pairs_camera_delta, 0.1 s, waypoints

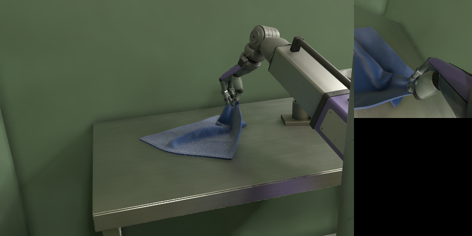R 176 -51 1096, 8 95 31, -70 -17 69, 1, tips 17 42 119, 21 59 122, 4 57 121, -12 55 120, -28 56 107. Camera 388, -6 -95 -31

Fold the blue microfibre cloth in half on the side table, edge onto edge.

position x=-13 y=+13 z=+35 rotation rx=-0.3 ry=-11.1 rz=-2.7 grip=-1 thumb thumb_x=-1 thumb_y=+7 thumb_z=-3 index index_x=+0 index_y=-7 index_z=-2 middle middle_x=+0 middle_y=-1 middle_z=+0 ring ring_x=+0 ring_y=+0 ring_z=+0 little little_x=+0 little_y=+1 little_z=+0
